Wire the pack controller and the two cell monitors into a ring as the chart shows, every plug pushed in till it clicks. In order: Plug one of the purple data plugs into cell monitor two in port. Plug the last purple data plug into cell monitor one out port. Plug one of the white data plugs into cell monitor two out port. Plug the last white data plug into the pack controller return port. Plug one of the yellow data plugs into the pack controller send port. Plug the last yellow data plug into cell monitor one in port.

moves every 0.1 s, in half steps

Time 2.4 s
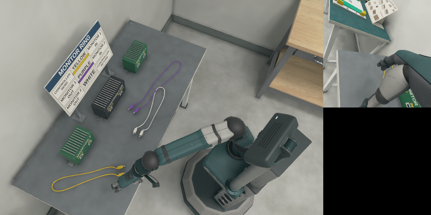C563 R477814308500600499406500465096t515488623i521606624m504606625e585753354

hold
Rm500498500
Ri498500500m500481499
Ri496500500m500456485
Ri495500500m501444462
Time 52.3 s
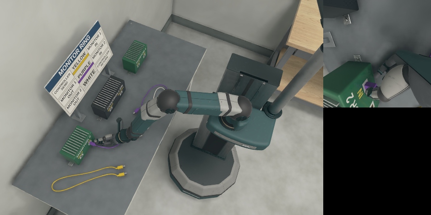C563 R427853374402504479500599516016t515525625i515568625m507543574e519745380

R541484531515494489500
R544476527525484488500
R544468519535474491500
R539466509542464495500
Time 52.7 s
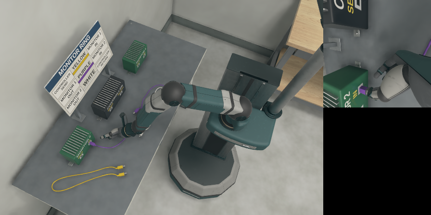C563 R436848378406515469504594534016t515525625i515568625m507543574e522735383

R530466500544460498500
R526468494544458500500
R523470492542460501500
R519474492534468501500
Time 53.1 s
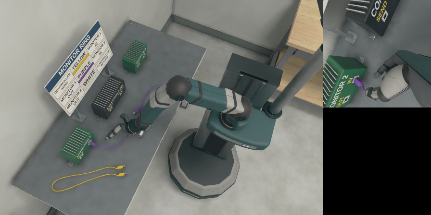C563 R443841377420531448487576564016t515525625i515568625m507543574e527726385

R515480493526476500500
R508490495514486499500
hold
hold
hold
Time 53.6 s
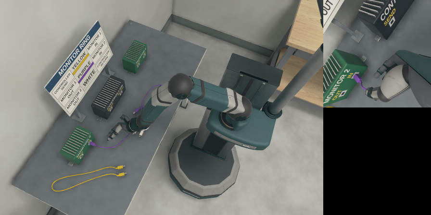C563 R445840376425536444482570569016t515525625i515568625m507543574e529723385

hold
hold
R500500498
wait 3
R510496499512488505500
R522490496525478508500
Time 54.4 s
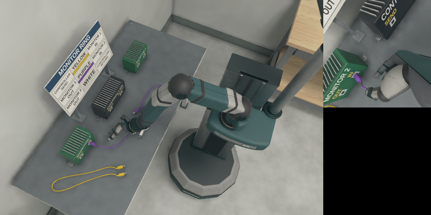C563 R446839375426536443478567571016t515525625i515568625m507543574e529723385

R532488495533468511500
R538490493543462513500
R540492493549458514500
R541494491551458516500
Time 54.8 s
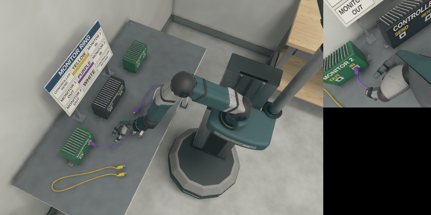C563 R453838374437547438456545578016t515525625i515568625m507543574e531720385

R543494488551458516500
R539496487549462514500
R533496487541470513500
R525498490531478510500
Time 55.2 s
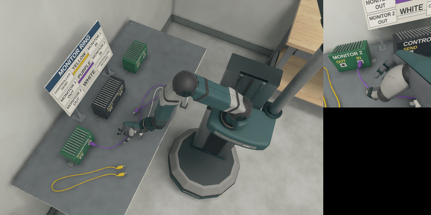C563 R463837373450565443429506570016t515525625i515568625m507543574e532718385

R513498493516488505500
hold
hold
R500500498500500500500
hold
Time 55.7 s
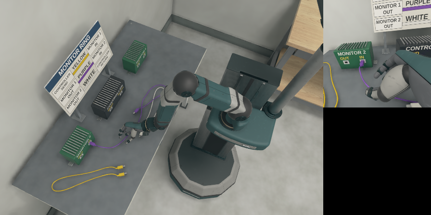C563 R465837372451568445425499566016t515525625i515568625m507543574e533718384

R500500500
B493500500
B482500499
B469500497
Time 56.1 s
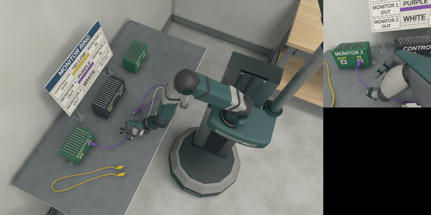C563 R466837377451568445425499566016t515525625i515568625m507543574e534718388

B457500495
B448500494
B442500494
B438500493
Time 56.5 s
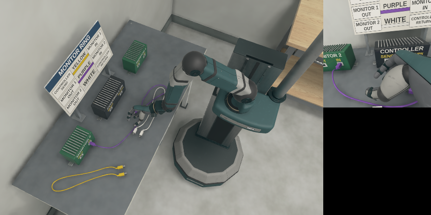C563 R475837400451568446426500567016t515525625i515568625m507543574e542718409

B437501493
B440501494
B446500496
B454500497
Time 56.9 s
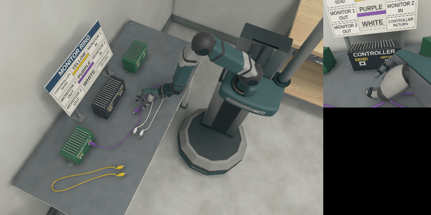C563 R485837426450568447427500568016t515525625i515568625m507543574e552718434

B464500496
B475500497
B488500499
hold
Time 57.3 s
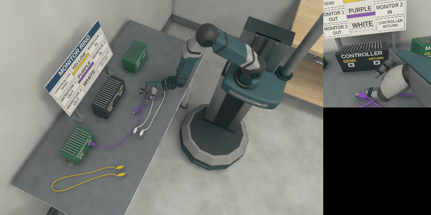C563 R489837436449568447428500569016t515525625i515568625m507543574e557718445

hold
R489518493500498500500 B500500500
R480536488
R474550483500496500500
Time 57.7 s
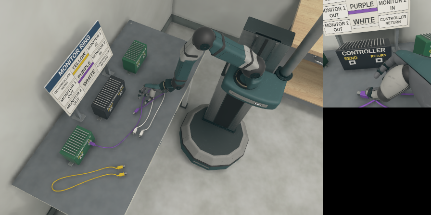C563 R486842433450568446427500568016t515525625i515568625m507543574e554722444

R469558480500496500500
R469558480500496500500
R471556481500496500500
R480548486
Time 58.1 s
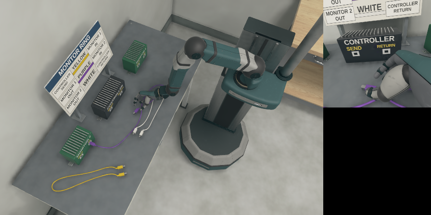C563 R480853429452568445425500566016t515525625i515568625m507543574e547734442

R489538493500498500500
R496530497
R498526498
R498516498
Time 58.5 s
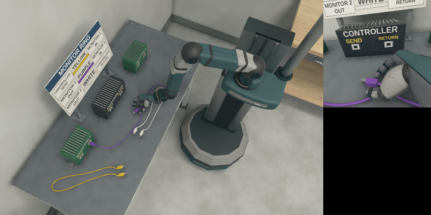C563 R478861428452568445424500565015t516525625i515568625m507543574e544741441

R498504500
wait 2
Rt499505500i500496500
hold
Rt499506500
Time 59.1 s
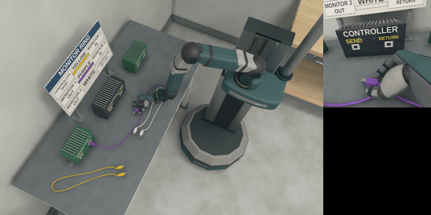C563 R478861428452568445424500565012t516528625i515566626m507543574e544742441

Rt499506500i500495500
Rt499506500i500495500
Rt498506500i500494500
Rt499506499i501493499
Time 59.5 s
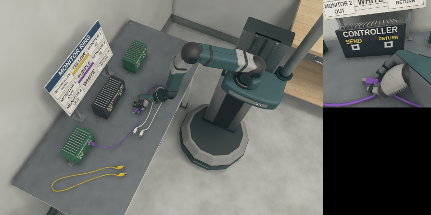C563 R478861428452568445424499565006t516533625i515564626m507543574e544742441

Rt499507499i501492499
Rt499507499i501493499
Rt499505498i500496499
Rt499511496i501491496m500500498
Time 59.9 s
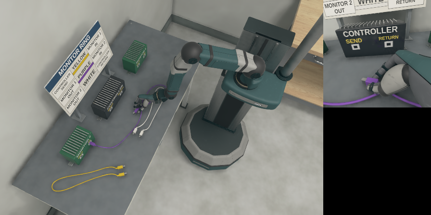C563 R478861428452568445424500565002t517535625i516560626m507543574e544742441

Rt500516494i502485494m500500497
Rt500517494i502484494
Rm500500497
Rt500515495m500500497
Rm500500497
hold
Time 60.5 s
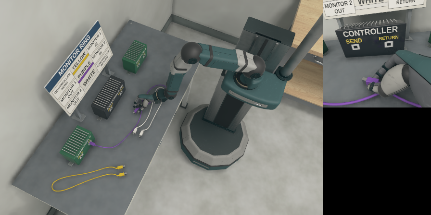C563 R478861428452568445424499565000t517536624i516559625m507543569e544742441

R502490500m500500497
R500470498
R498450500496502499500t500513496i502487496m500500497
R500438502492506497500t500508497i501492497m500500497
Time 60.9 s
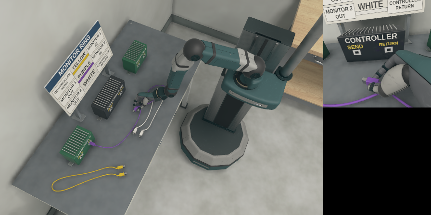C563 R478854428452567444425502566001t516536624i516559625m507544566e546736441

R500434504477514497500t500507498i501493498
R500438504459528495500m500501498
R499448504449536494500
R499460504445538493500t500508498
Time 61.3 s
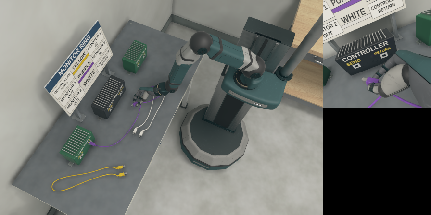C563 R477840428441550437441527576002t516535624i516560625m507544563e552725441

R499476504443538493500t501510497i502490497
R498494502445538493500t501511496i502489496
R498504502445538493500t501513496i502487496
R498506500443540493500t501514495i502486495
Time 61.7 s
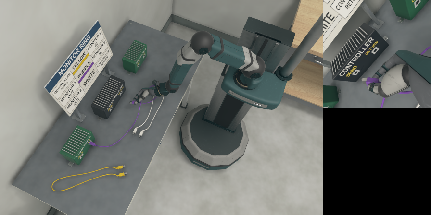C563 R476838429425527440466562571001t516536624i516560625m507545563e553724441

R500504500442540491500t501516494i502484494
R500504500444540491500
R498504500447538492500
R498504498449538492500t501515495
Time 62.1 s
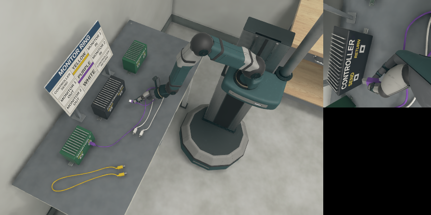C563 R476838430410510457488588545001t515536624i516560625m507545563e553725439

R498502496455534491500t501511497i502489497m500501499
R498500496463528493500t500507498i501493498
R498500498475518495500
R500500500m500500501
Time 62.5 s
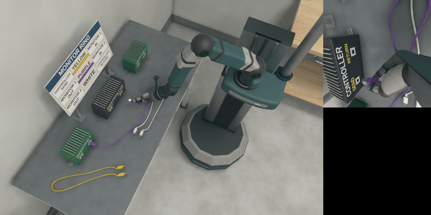C563 R475839430404506471499597524002t515536624i515561626m507545562e553724437

Rt501507498
R500498500500500500500
hold
R500500500
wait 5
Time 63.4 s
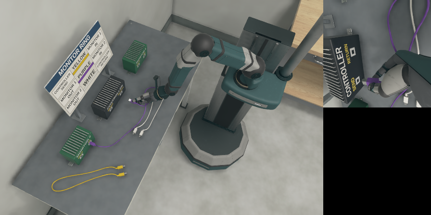C563 R475838430404506471499597524002t515536624i515561626m507545563e553724437

hold
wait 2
B498500500
B492500500
B482500500
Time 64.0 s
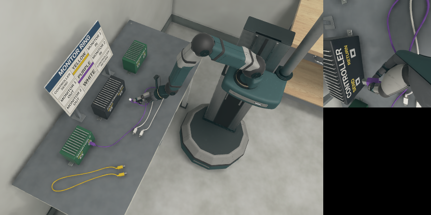C563 R476839431404506471499597524002t515536624i515561626m507545563e554724439

B470500500
B460500500
B451500500
B444500500
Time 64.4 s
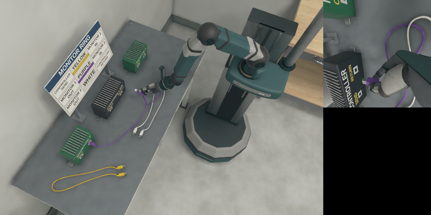C563 R482839446404506471499597524002t515536624i515561626m507545563e561724454

B439500500
B436500500
B435500500
B436500500
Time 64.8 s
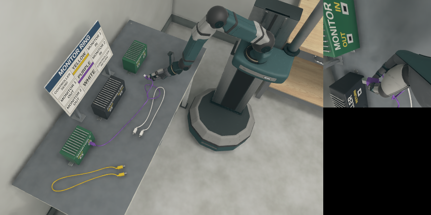C563 R496838474404506471499597523002t515536624i515561626m507545563e572724479

B439500499
B445500499
B453500500
B462500500
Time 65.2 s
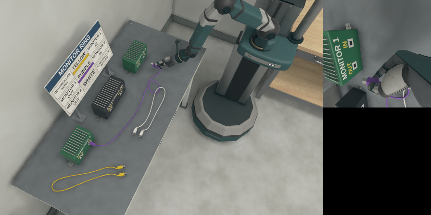C563 R505838495404506471499597523002t515536624i515561626m507545563e582724501

B472500500
B484500500
hold
hold
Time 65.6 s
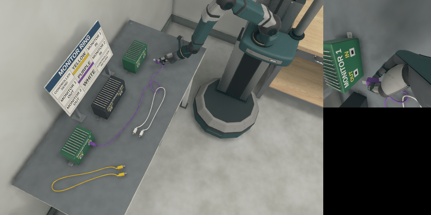C563 R508838500404506471499597523002t515536624i515561626m507545563e586724508

hold
hold
hold
hold
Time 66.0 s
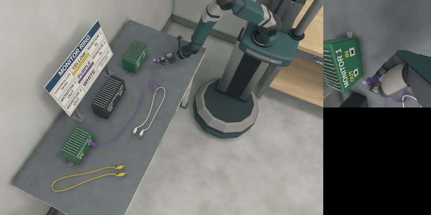C563 R508838500404506471499597524002t515536624i515561626m507545563e586724508

hold
hold
hold
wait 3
Rt505506498
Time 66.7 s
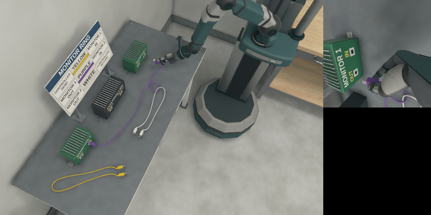C563 R508838500404506471499597524002t515536624i515561626m507545563e586724508

Rt506506498
Rt506506498
hold
Rt500506499
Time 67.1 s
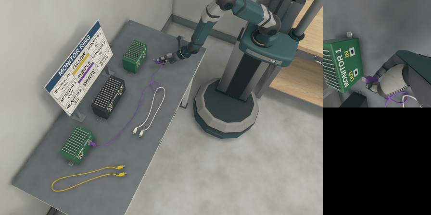C563 R508838500404506471499597524002t521536624i516560626m507545563e586724508

Rt498506499
hold
hold
hold
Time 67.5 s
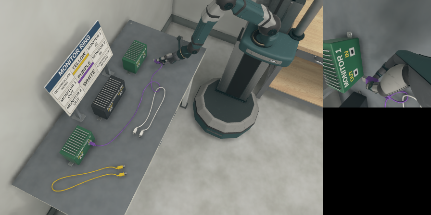C563 R508838500404506471499597524002t520536625i516560625m507545563e586724508

hold
hold
R500500502
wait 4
R486512498
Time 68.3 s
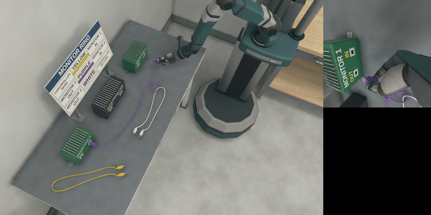C563 R508839501404506472499597524002t520536625i516560625m507545563e586724508

R471526496498502502500
R459536493496502502500
R453540492496502502500
R453542492496502502500
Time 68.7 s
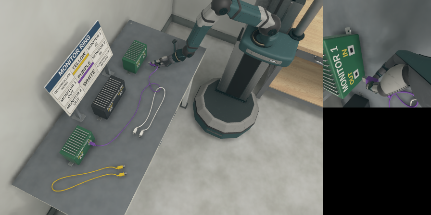C563 R499846499404503473497598521002t520536625i516560625m507545563e581733507

R455540494494502503500
R459532497496502502500
R466520500498502500500
R470510504498502500500
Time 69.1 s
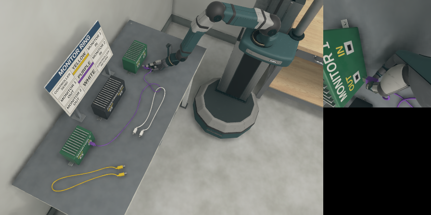C563 R490852498403501474496598519002t520536625i516560625m507545563e577743507

R474504505
R484500504
hold
R500498502500500500500
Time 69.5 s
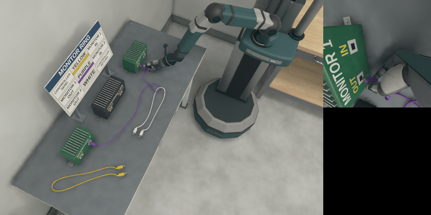C563 R486853499403501475496598519002t520536625i516560625m507545563e576745507

hold
hold
hold
R498500500
R494500501
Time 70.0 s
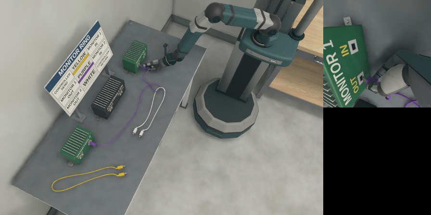C563 R486853499403501475496598519002t520536625i516560625m507545563e576745507

R494502501
R496500500
R496500500
R496498500500500500500
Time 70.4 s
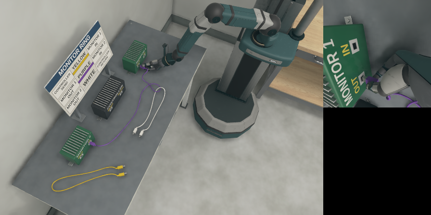C563 R485853499403501475496598519002t520536625i516560625m507545563e576745507

R496500502
R496498502
R498500502
R498500502
